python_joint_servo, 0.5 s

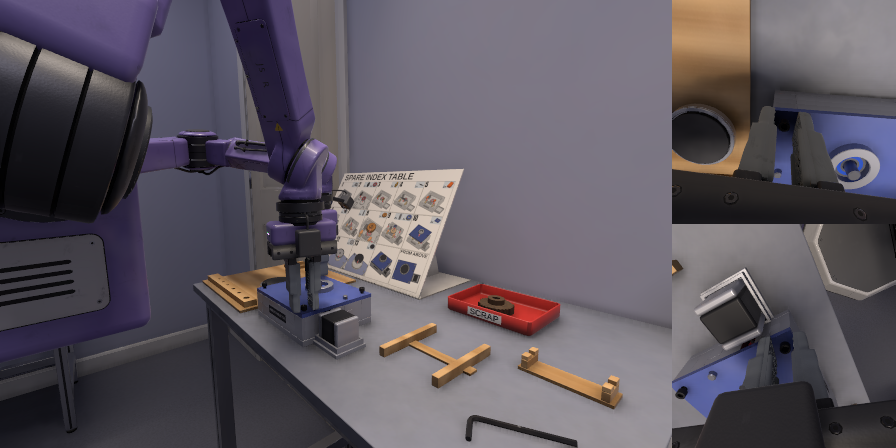R joints 162 -8 30 130 4 -35 152, 343 -81 69, 0 0 -100, -95 30 0, 18. L joints 100 29 77 103 -54 -97 -85, 463 55 69, 0 0 -100, -12 -99 0, 18. Torso joints 673. Base. Camera 86 -498 253, 61 78 -14, 79 -62 -2
right.servo_j([2.826, -0.137, 0.528, 2.275, 0.070, -0.612, 2.648])
right.gripper.move(0.018)
left.servo_j([1.746, 0.506, 1.350, 1.798, -0.942, -1.685, -1.481])
left.gripper.move(0.018)
torso.move(0.673)
base.move(0.000, 0.000, 0.000)

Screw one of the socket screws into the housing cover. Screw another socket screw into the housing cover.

right.servo_j([2.657, 0.130, 0.630, 2.273, -0.470, -0.744, 1.835])
left.servo_j([1.956, 0.441, 1.125, 1.795, -0.851, -1.471, -0.283])
torso.move(0.672)
